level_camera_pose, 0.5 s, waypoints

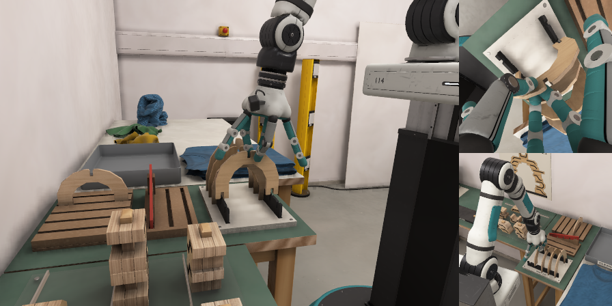R 64 179 643, -15 99 -1, -24 -3 97, 1, tips 0 -8 145, 91 -30 145, 6 7 146, -5 7 147, -98 -32 141. Base. Camera 320, 1 26 96, 100 -2 0
R516545411485599499476497597001t500500500i500500500m500500500r500500500l500500500 B500500500

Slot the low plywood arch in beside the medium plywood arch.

R516553411485599499476497597026t500529476m482474474r517476478l498500499
